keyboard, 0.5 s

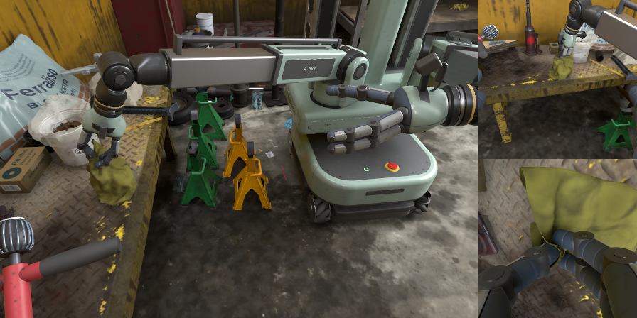R -373 466 519, -46 88 -11, 86 47 19, 0, tips 0 -5 146, 12 4 147, -12 6 148. L 147 265 388, -96 18 20, 20 0 98, 126, tips 0 75 145, 12 -74 147, -12 -74 147. Camera 1024, -3 68 73, 100 4 0

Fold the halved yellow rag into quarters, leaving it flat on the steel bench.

R> a4 f4
